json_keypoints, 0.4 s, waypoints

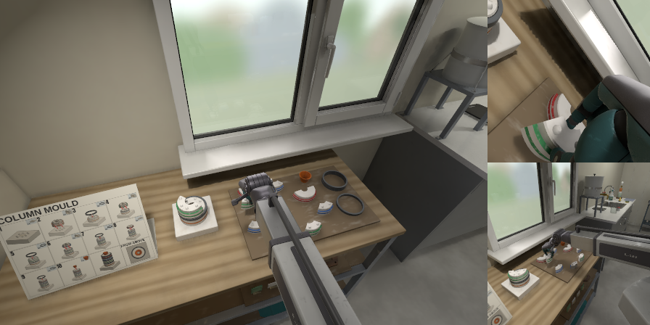R 603 433 122, 13 -14 -98, 68 73 -1, 7, tips 15 27 122, 15 65 123, 7 32 70, -8 28 64, -17 31 57. Base. Camera 30 206 883, 68 30 -68, 40 -92 0
{"arm": {"points": [587.3, 448.8, 240.2, 593.6, 422.8, 122.5, 611.7, 442.3, 122.2], "thumb": [14.9, 27.3, 121.9], "index": [15.3, 65.4, 122.6], "middle": [7.0, 32.4, 70.4], "ring": [-7.7, 28.4, 64.1], "little": [-17.1, 31.0, 56.5]}, "base": [0.0, 0.0, 0.000]}

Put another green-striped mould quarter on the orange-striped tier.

{"arm": {"points": [550.1, 508.6, 301.0, 568.2, 489.3, 183.5, 572.8, 508.7, 182.7], "thumb": [16.1, 39.8, 117.8], "index": [17.1, 55.1, 120.8], "middle": [6.9, 32.1, 70.6], "ring": [-7.8, 28.3, 63.4], "little": [-16.6, 31.1, 57.3]}, "base": [0.0, 0.1, 0.000]}
